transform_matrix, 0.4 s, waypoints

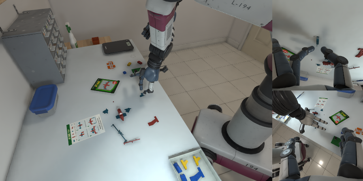R 558 -59 986, 6 75 -66, 97 -19 -12, 126, tips 0 -75 145, 23 74 147, 0 74 147, -23 74 147. L 541 138 796, 26 16 -95, -79 60 -12, 17, tips 0 18 145, 23 -102 129, 0 -16 147, -23 -101 130. Camera 290 632 1309, 37 -63 -68, -88 -48 -4
right matrix: 0.219 0.974 0.064 0.558 0.633 -0.191 0.750 -0.059 0.742 -0.124 -0.659 0.986; gripper: 0.126; thumb: 0.000 -0.075 0.145; index: 0.023 0.074 0.147; middle: 0.000 0.074 0.147; ring: -0.023 0.074 0.147
left matrix: -0.551 -0.794 0.258 0.541 -0.787 0.597 0.157 0.138 -0.279 -0.117 -0.953 0.796; gripper: 0.017; thumb: 0.000 0.018 0.145; index: 0.023 -0.102 0.129; middle: 0.000 -0.016 0.147; ring: -0.023 -0.101 0.130

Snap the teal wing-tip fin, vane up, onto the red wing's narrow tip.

right matrix: 0.219 0.974 0.064 0.559 0.633 -0.192 0.750 -0.059 0.742 -0.124 -0.659 0.986
left matrix: -0.553 -0.795 0.249 0.546 -0.789 0.596 0.151 0.136 -0.268 -0.113 -0.957 0.772; index: 0.023 -0.103 0.129; ring: -0.023 -0.103 0.129
